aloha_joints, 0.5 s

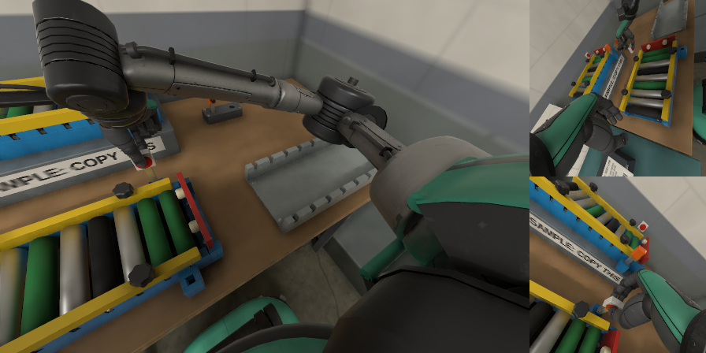R joints 88 26 -69 118 48 -105 79, 469 -1 980, 1 1 -100, 100 -2 1, 12, tips 16 32 124, 23 58 126, 6 58 125, -10 43 56, -22 42 51. L joints 114 114 -74 123 122 -86 -30, 317 388 1065, 0 0 -100, -71 71 0, 24, tips 15 -27 124, 21 -66 125, 4 -66 125, -13 -67 122, -28 -69 110. Torso joints 204. Base. Head -32 42. Camera 144 -44 1246, 50 -39 -77, -52 -85 9
[1.997, 1.997, -1.289, 2.151, 2.124, -1.498, -0.520, 0.25, 0.015, -0.027, 0.124, 0.021, -0.066, 0.125, 0.004, -0.066, 0.125, -0.013, -0.067, 0.122, -0.028, -0.069, 0.110, 1.538, 0.463, -1.212, 2.067, 0.843, -1.825, 1.387, 0.12, 0.016, 0.032, 0.124, 0.023, 0.058, 0.126, 0.006, 0.058, 0.125, -0.010, 0.043, 0.056, -0.022, 0.042, 0.051, 0.204, 0.000, 0.000, 0.000, -0.559, 0.733]

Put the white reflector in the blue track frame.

[1.997, 1.997, -1.289, 2.151, 2.124, -1.498, -0.520, 0.25, 0.015, -0.027, 0.124, 0.021, -0.067, 0.126, 0.004, -0.066, 0.125, -0.013, -0.067, 0.122, -0.028, -0.069, 0.110, 1.532, 0.467, -1.216, 2.070, 0.837, -1.821, 1.388, 0.00, 0.017, 0.051, 0.118, 0.021, 0.047, 0.121, 0.006, 0.051, 0.122, -0.010, 0.044, 0.056, -0.021, 0.041, 0.052, 0.204, 0.000, 0.000, 0.000, -0.558, 0.733]
